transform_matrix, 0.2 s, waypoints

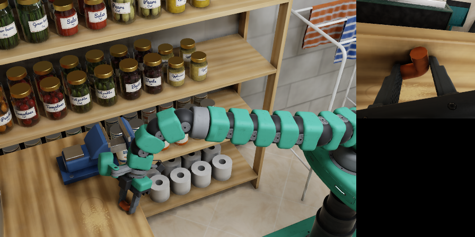R 850 -101 16, 34 14 -93, -36 93 1, 40. Camera 1041 730 1101, -30 -69 -66, -92 40 0
matrix: -0.870 -0.355 0.342 0.850 -0.328 0.935 0.137 -0.101 -0.368 0.007 -0.930 0.016; gripper: 0.040

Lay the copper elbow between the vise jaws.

matrix: -0.870 -0.351 0.345 0.848 -0.325 0.936 0.134 -0.102 -0.370 0.004 -0.929 0.028; gripper: 0.030
